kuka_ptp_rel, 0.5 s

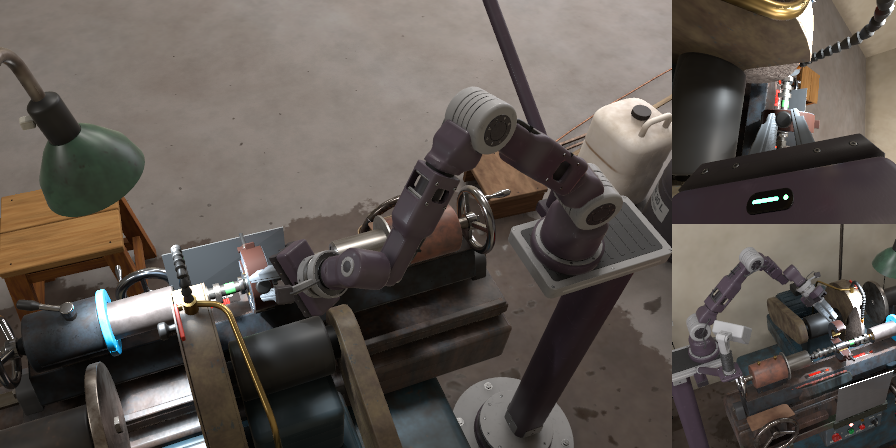R joints 3 42 19 105 -87 50 50, 656 -74 1020, 45 -56 -70, 30 -65 70, 26. Camera 754 558 1928, -22 -61 -77, -94 33 0

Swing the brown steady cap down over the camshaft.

PTP_REL {A1 9.50, A2 -3.31, A3 3.48, A4 -0.33, A5 6.79, A6 -11.38, A7 -7.37}
GRIP(20.6)
